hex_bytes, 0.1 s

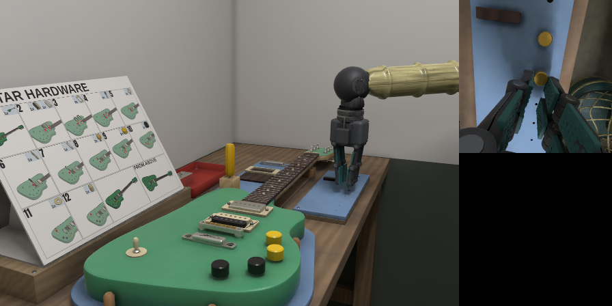R 295 330 1074, 0 100 0, 81 0 -58, 16. Base. Camera 379, 0 24 97, 100 0 0

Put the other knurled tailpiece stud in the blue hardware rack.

801802822800800800E68800800800
